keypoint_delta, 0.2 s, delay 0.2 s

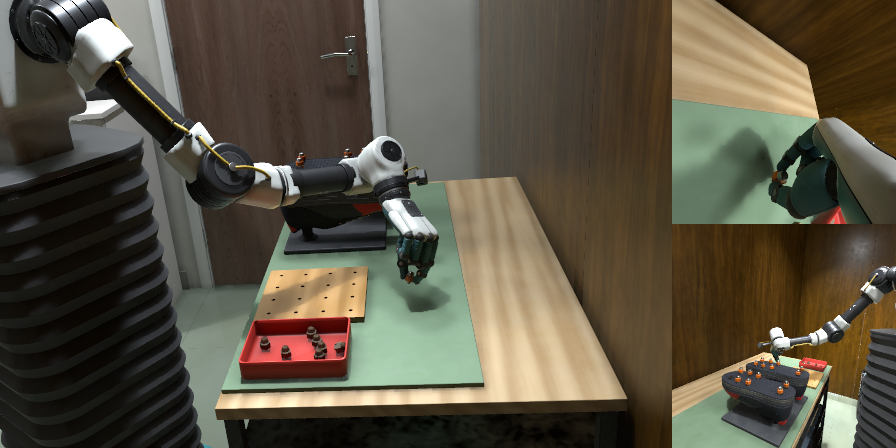R 86 578 1122, -23 95 -22, 67 0 -74, 5, tips 15 33 124, 16 60 125, 7 44 70, -10 40 62, -21 39 56. Base. Camera 1439, -3 38 92, 100 9 0

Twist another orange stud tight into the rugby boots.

R475484477550512541544512547t502513496i502487496m500500496r500500496l501501497 B500500500
